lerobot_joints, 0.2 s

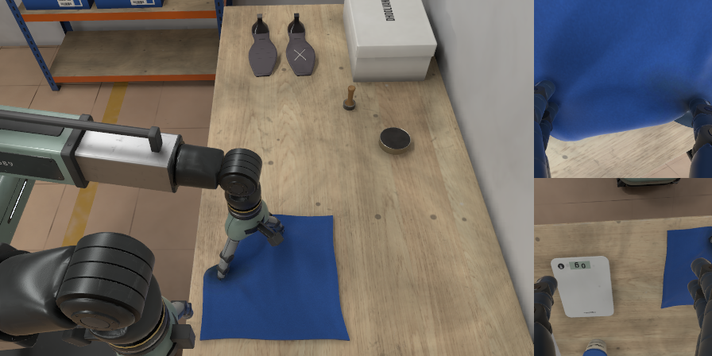R joints 4 114 95 0 -114 -94, 520 -201 257, 0 0 -100, 0 100 0, 126, tips 0 -75 146, 12 74 147, -12 74 147. L joints -8 87 129 0 -86 53, 594 97 18, 0 0 -100, -71 -71 0, 126, tips 0 76 146, 12 -73 147, -12 -73 147. Torso joints 635. Camera 655 -358 829, -3 62 -79, 100 1 -3
{"right_j1.pos": 3.7, "right_j2.pos": 113.6, "right_j3.pos": 94.9, "right_j4.pos": 0.0, "right_j5.pos": -113.6, "right_j6.pos": -93.8, "right_grip.pos": 100, "right_thumb_x.pos": 0.0, "right_thumb_y.pos": -74.9, "right_thumb_z.pos": 145.6, "right_index_x.pos": 11.5, "right_index_y.pos": 73.6, "right_index_z.pos": 146.7, "right_middle_x.pos": -11.5, "right_middle_y.pos": 73.6, "right_middle_z.pos": 146.7, "left_j1.pos": -7.6, "left_j2.pos": 86.5, "left_j3.pos": 128.9, "left_j4.pos": -0.1, "left_j5.pos": -86.3, "left_j6.pos": 52.8, "left_grip.pos": 100, "left_thumb_x.pos": 0.0, "left_thumb_y.pos": 75.8, "left_thumb_z.pos": 145.6, "left_index_x.pos": 11.5, "left_index_y.pos": -73.4, "left_index_z.pos": 146.9, "left_middle_x.pos": -11.5, "left_middle_y.pos": -73.3, "left_middle_z.pos": 146.8, "t1.pos": 635.5}

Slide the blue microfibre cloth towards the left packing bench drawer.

{"right_j1.pos": 3.7, "right_j2.pos": 113.6, "right_j3.pos": 95.3, "right_j4.pos": 0.0, "right_j5.pos": -113.6, "right_j6.pos": -93.8, "right_grip.pos": 100, "right_thumb_x.pos": 0.0, "right_thumb_y.pos": -74.9, "right_thumb_z.pos": 145.6, "right_index_x.pos": 11.5, "right_index_y.pos": 73.6, "right_index_z.pos": 146.8, "right_middle_x.pos": -11.5, "right_middle_y.pos": 73.6, "right_middle_z.pos": 146.8, "left_j1.pos": -6.3, "left_j2.pos": 86.2, "left_j3.pos": 128.5, "left_j4.pos": 0.0, "left_j5.pos": -86.3, "left_j6.pos": 51.5, "left_grip.pos": 100, "left_thumb_x.pos": 0.0, "left_thumb_y.pos": 72.9, "left_thumb_z.pos": 146.6, "left_index_x.pos": 11.5, "left_index_y.pos": -72.2, "left_index_z.pos": 147.2, "left_middle_x.pos": -11.5, "left_middle_y.pos": -73.5, "left_middle_z.pos": 147.0, "t1.pos": 635.2}
